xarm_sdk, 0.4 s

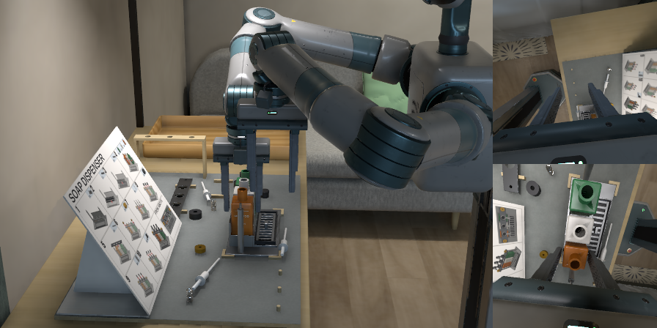R 522 56 952, 0 0 -100, -100 0 0, 63. L 443 332 1126, 0 0 -100, 100 0 0, 63. Base. Camera 406 1586 1661, 6 -93 -37, -100 -7 -1
right.set_servo_cartesian([522.2, 55.9, 952.2, 179.9, -0.1, -90.1])
right.set_gripper_position(417)
left.set_servo_cartesian([443.0, 332.4, 1126.3, -179.8, 0.2, 89.9])
left.set_gripper_position(417)
base.move(0.0, 0.0, 0.0)

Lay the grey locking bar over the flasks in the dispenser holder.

right.set_servo_cartesian([522.1, 55.6, 958.4, 179.9, -0.4, -90.1])
left.set_servo_cartesian([443.1, 332.6, 1126.3, -179.9, 0.2, 89.9])
base.move(0.0, -0.1, 0.0)
